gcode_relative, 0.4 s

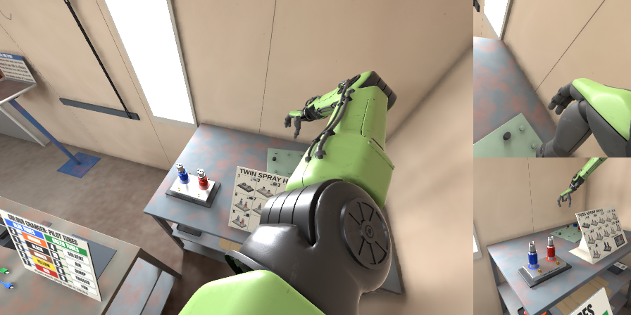R 301 -756 1094, 0 0 -100, 79 -61 0, 63, tips 15 8 125, 24 85 125, 6 86 126, -10 40 66. Base. Head -52 50. Camera 97 -62 1691, 39 -51 -77, -79 -61 0

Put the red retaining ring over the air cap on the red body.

G91 G1 X0.8 Y0.6 Z-0.3 A0.0 B0.0 C0.0 S63.2
M100 (base) 0.0 0.0 -10.1
